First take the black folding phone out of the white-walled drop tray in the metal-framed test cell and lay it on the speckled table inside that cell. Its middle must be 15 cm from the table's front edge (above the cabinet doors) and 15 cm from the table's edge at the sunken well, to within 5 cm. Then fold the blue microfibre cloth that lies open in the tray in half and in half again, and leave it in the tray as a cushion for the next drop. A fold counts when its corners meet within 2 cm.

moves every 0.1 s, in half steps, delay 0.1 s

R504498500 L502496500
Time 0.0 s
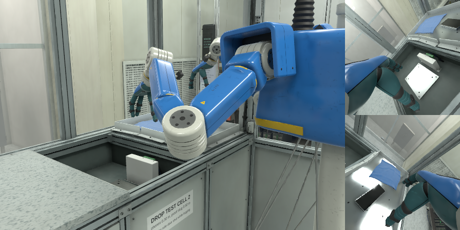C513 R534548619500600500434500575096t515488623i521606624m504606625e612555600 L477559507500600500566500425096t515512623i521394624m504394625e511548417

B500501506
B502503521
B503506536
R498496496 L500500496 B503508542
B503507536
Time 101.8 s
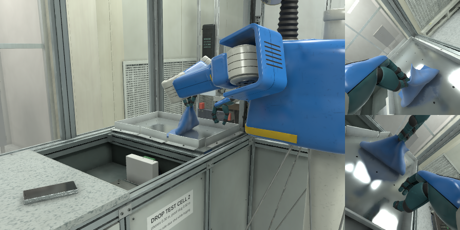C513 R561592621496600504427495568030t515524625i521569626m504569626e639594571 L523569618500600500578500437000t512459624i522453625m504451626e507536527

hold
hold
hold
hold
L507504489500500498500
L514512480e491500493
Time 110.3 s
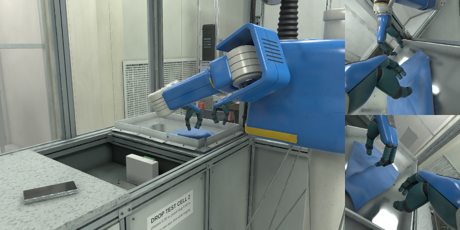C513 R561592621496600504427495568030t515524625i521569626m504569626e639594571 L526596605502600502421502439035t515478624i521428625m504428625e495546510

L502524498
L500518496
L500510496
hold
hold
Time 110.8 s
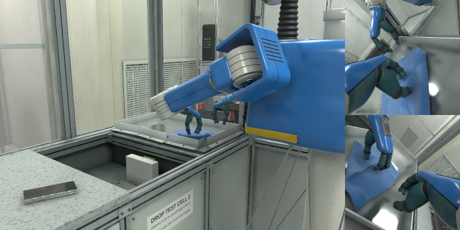C513 R561592621496600504427495568030t515524625i521569626m504569626e639594571 L526601605501600501421502439035t515478624i521428625m504428625e497549511

Lt500501500
Lt500496500i500505500m500504500
L498496496
L495496494i500505500m500504500
L495498494t500497500i500505500m500504500
L495498494t500497500i500505500m500504500
L495498493t500497500i500505500m500504500
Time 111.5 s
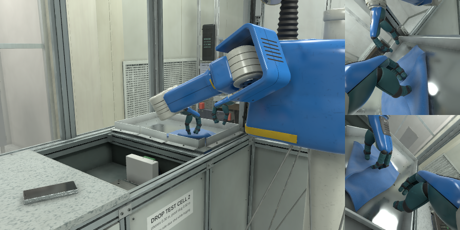C513 R561592621496600504427495568030t515524625i521569626m504569626e639594571 L526601605501600501421501439026t515474624i521434625m504433625e497549510

L495498493t500497500i500505500m500504500
L495498493t500497500i500505500m500504500
L495496494t500497500i500505500m500504500
L495496494t500497500i500505500m500504500
L495498494t500497500i500506500m500504500
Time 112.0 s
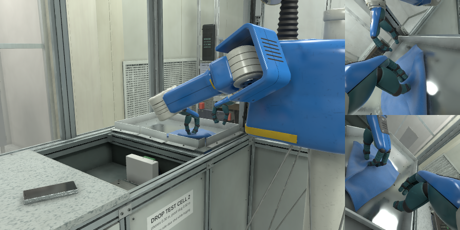C513 R561592621496600504427495568030t515524625i521569626m504569626e639594571 L524601603501600501421501439012t515469624i521443626m504440625e496549509

L495498493t500497500i500506500m500505500
L495496493t500502500i500506499m500505500
L495496493i500507498m500505500
L495498494m500505500
Lm500505500
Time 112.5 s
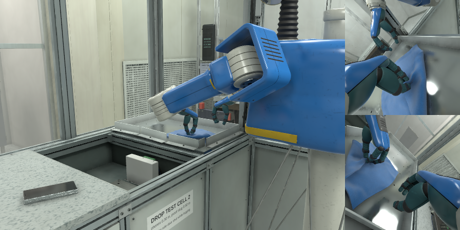C513 R561592621496600504427495568030t515524625i521569626m504569626e639594571 L523601602501600501421501439006t515469624i522451625m504447625e495549508

L498498496m500505500
Lt500493499i499502499m500502499
Lt501480495i498510496m500505497
Lt503469488i497518492m501508495
Lt504467485i497521489m501510494
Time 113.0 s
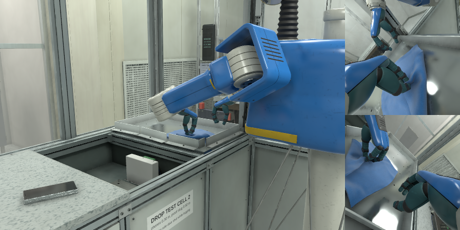C513 R561592621496600504427495568030t515524625i521569626m504569626e639594571 L522601602501600501421501439001t515467624i521451625m504452625e495549508

Lt504466484i497522488m501510494
hold
Li497522488m501510495
Lt504465485i497523488
L502496498
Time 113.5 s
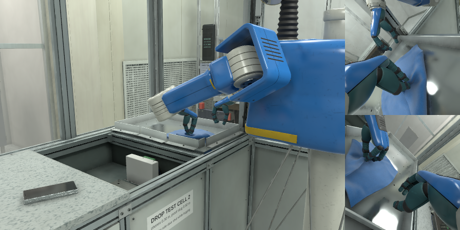C513 R561592621496600504427495568030t515524625i521569626m504569626e639594571 L522601602501600501421501439000t515467624i521452625m503455624e495549508

L501486492500494500500t504464484m502509495
L498472484498488500500e480484482
L495464476498480500500
L497464472498474500500m501510494
L499472472498466500500
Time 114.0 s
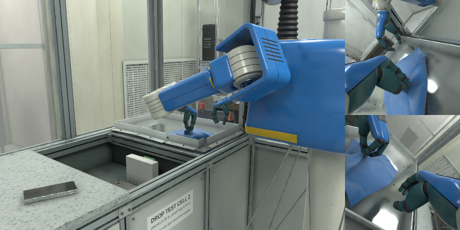C513 R561592621496600504427495568030t515524625i521569626m504569626e640594571 L522595598500600500429500429000t515466625i521452625m505454624e490546502

L499478474500462500500
L499482472500462500500
L499484470500460500500
L499486470500460500500
L499488470500460500500
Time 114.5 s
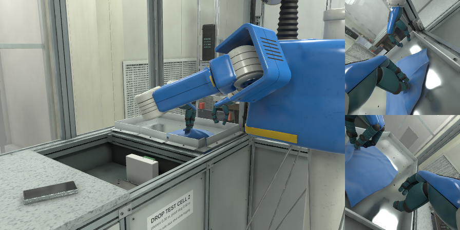C513 R561592621496600504427495568030t515524625i521569626m504569626e640594571 L521591592500600500455500411000t514466625i521452625m503455624e486545494

L499492470500460500500
L499496472500460500500
L501500472500462500500
L501502472500460500500
L501504472500460500500
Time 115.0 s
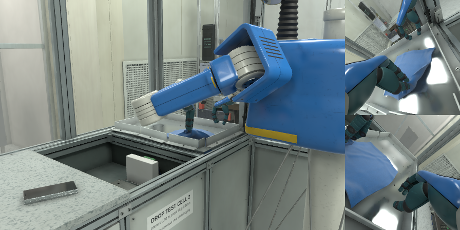C513 R561592621496600504427495568030t515524625i521569626m504569626e640594571 L521591584500600500493500400000t513466624i521453625m503455624e484549484

L501506474500460500500
L501504476500466500500
L501504478500470500500
L502504482500476500500
L503502488500482500500
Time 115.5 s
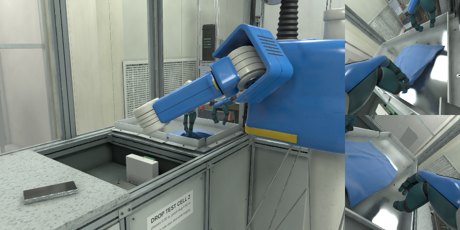C513 R561592621496600504427495568030t515524625i521569626m504569626e639594571 L521592579501600500521500402000t513466624i521453625m503454624e486553481

hold
L502498496
L502498498500500502500
hold
hold
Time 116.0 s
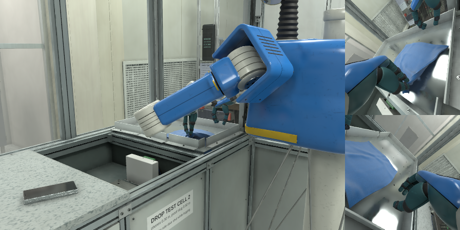C513 R561592621496600504427495568030t515524625i521569626m504569626e639594571 L521593578500600500527500404000t513466624i521453624m503454624e487555481

L500496498
R499498494t500495500i500505500m500505500
R487500477 L500498498500504500500
R475502457500502500500 L502498498500508498500
R462504436498506498500 L500498498500510498500
R457506422498506498500e474508483 L500496498502508500500
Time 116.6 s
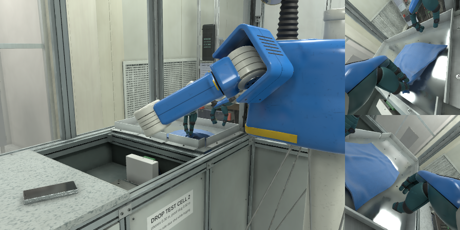C513 R559593616496600504427495568039t515520625i521574626m504574626e638594569 L521593578500600500524500403000t513466624i521453624m503454624e486555481

R462512430498504498500e490502497 L500496496502506500500
R474520449498504498500e500500496 L502498498500504500500
R487526471e507500489
R494530485e512502485 L502498500500502500500
R497524494
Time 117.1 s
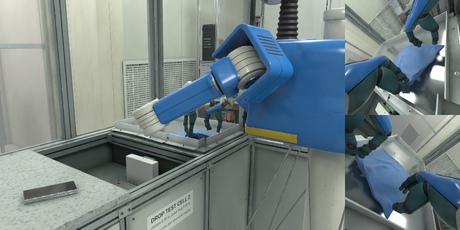C513 R550598601498600502430497571040t515519625i521574626m504574626e636595565 L521593578500600500519500402000t513466624i521453625m503454624e486554480

R500516496
R502508498
R502502498
hold
hold
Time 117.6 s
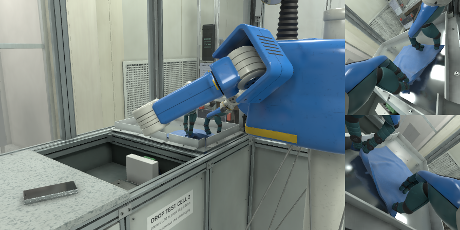C513 R550602601498600502430497571040t515519625i521574626m504574626e638595564 L521593578501600500518500402000t513466624i521453625m503454624e486554480

Rt500508500i500494500m500494500
R502500500
R502504500i500494500m500494500
R502506500t500506500i500494500m500494500
R500506498t500505500i500494500m500494500
Rt500505500i500494500m500494500
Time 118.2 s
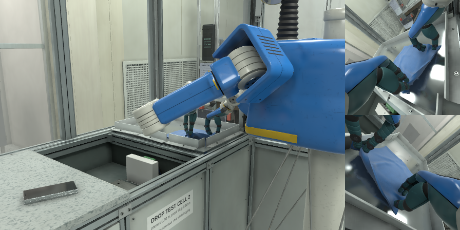C513 R550602601498600502430497571021t514529625i521565626m504564626e638595564 L521592578500600500518500402000t513466624i521453625m503454624e486554480

Rt501506500i500494500m500494500
R502506500t501506500i500494500m500494500
Rt501506500i500493500m500494500
Rt500506500i500493500m500494500
Rt500506499i500493499m500494499
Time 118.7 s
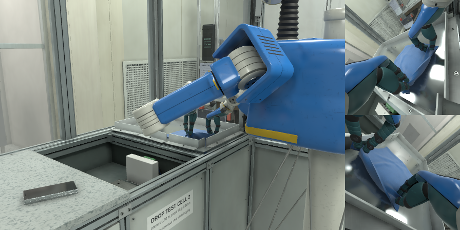C513 R550602601498600502430497571005t515536625i521556626m504556626e638595564 L521593578500600500518500402000t513466624i521453624m503454624e486554480

Rt500504499i500492498m500493499
R502506500t500502499i500492498m500493499
Rt500504499i500497499m500498499
Rt501518494i498490496m500495497
Rt503530488i498483492m501492495
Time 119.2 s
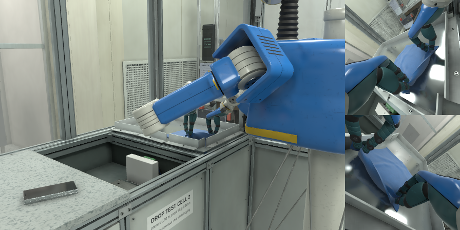C513 R550602601498600502430497571002t515535625i521552626m504552626e638595564 L521593578501600500518500402000t513466624i521453624m503454624e486554480

R502504500t505537482i497477488m501488493
hold
hold
hold
hold
R500492500498500498500 L494490505498500500500
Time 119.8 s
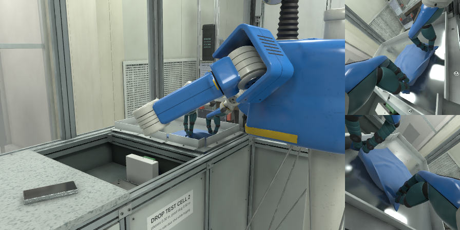C513 R550602601498600502430497571000t516537625i522551626m506552626e638595564 L521593578500600500518500402000t513466624i521453624m503454624e486554480

R498480504495502494500 L489480511
R493468511493504493500 L482474520496500500500
R490460517489504491500 L477474527494500501500
R482462522486502487500 L475476531492500499500
R479470529486502485500e435482562 L476482533494500499500
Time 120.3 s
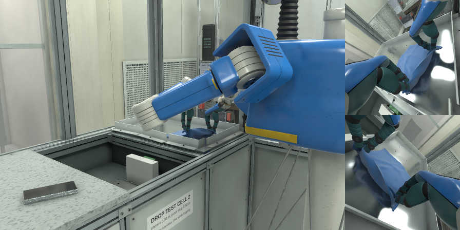C513 R548596604504600496432506573000t516537625i522551626m506552626e626595571 L517588582500600496518496402000t513466624i521453624m503454624e485549486

R476480537484504486500e446474573 L474488535494500499500
R476492541484504486500e451472562 L474496535492500499500
R476504537484502486500 L476502535492500499500
R477512531486502487500 L477508531494500499500
R484518522489502491500 L480512522496500498500
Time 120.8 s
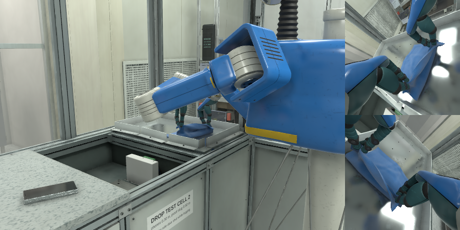C513 R543593612516597483435523572000t516537625i522551625m506552626e615589583 L511587591502599489518489402000t513466624i521453624m503454624e486546493

R492520515493502495500 L486514516498500500500
R495518507 L491514509
R496514502500500498500 L494510505498498500500
L498504502
L500500500500500500500
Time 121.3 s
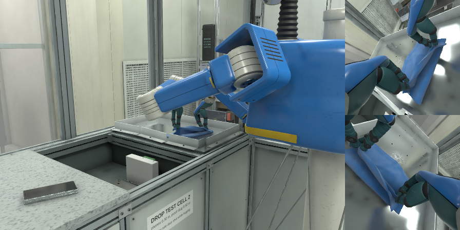C513 R540599616521595477437531571000t516537625i522551625m506552625e611588585 L507591595503599486519486403000t513466624i521453624m503454624e488546498

hold
hold
hold
hold
R502488500 L498488500
R500478500 L496478502
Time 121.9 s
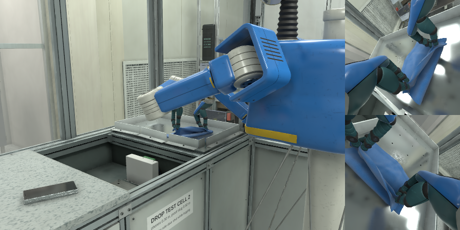C513 R540599616521595477437531571000t516537625i522551625m506552625e612588585 L507591595503599486518486403000t513466624i521453624m503454624e488546498

R496474504 L493476509
R495480507 L489482513
R495496507 L489496513
R496510504 L493508509
R500516500 L496512502
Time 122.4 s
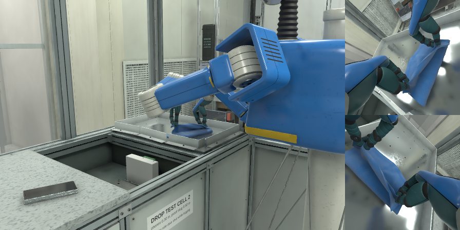C513 R539596617521595477437531571000t516537625i522551625m506552625e609587587 L504588598503599486518486403000t513466624i521453624m503454624e488544500

R500512498500498502500 L498510500
hold
R502500500500500500500
hold
hold
hold
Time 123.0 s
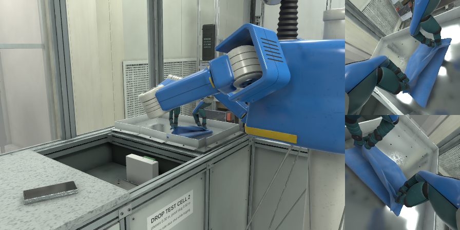C513 R539598618520595477437531571000t516537625i522551625m506552625e610587586 L504590599503599486518486403000t513466624i521453624m503454624e488545500

Ri497479489m499489494
Rt502525489i498488494m499495496
Rt501504497i499505499m499508499
Rt500489499i500519501m501512499
Rt500485500i499517500m500515501
Rt499485501i500514499m500513501
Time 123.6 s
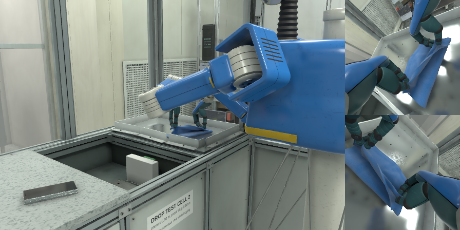C513 R539598618520595477437531571014t516533624i521563626m504561624e610587586 L504590599502599486518486403000t513466624i521453624m503454624e488545500

Rt500494501i500504500m500506501
Rt500499500
Ri500498500
hold
hold
hold
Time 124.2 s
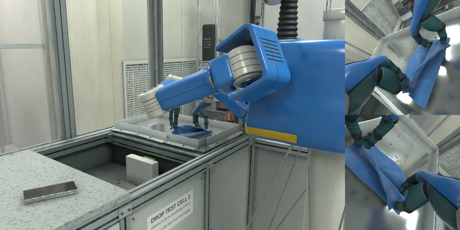C513 R539598618520595477437531571030t515524624i521569625m504570625e610587586 L504590599503599486518486403000t513466624i521453624m503454624e488545500

R500496498
R502484496504500504500
R502470496509500509500
R506456495514500513500
R512450497515502512500
R524452497515502512500
